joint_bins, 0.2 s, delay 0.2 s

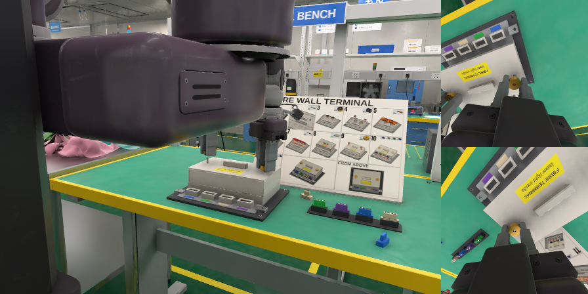R joints -13 64 0 93 0 23 -136, 490 -90 95, 0 0 -100, 51 86 0, 25. L joints -14 50 23 78 -1 29 164, 491 85 112, -1 1 -100, 50 86 0, 24. Torso joints 802. Base. Camera -259 -345 308, 87 45 -21, 46 -89 2

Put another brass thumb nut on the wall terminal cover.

128 128 128 128 128 128 128 41 128 131 129 126 128 126 128 40 128 128 128 128
